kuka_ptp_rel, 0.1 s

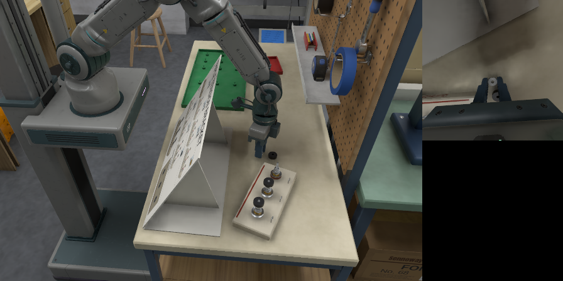R joints 18 46 11 101 -13 35 22, 575 -92 840, 0 0 -100, 37 93 0, 19. Torso joints 540. Base. Camera 504 -848 1546, -8 74 -66, 100 9 -1

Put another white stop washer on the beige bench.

PTP_REL {A1 -0.05, A2 0.18, A3 -0.07, A4 0.03, A5 -0.03, A6 -0.23, A7 0.04}
GRIP(9.4)
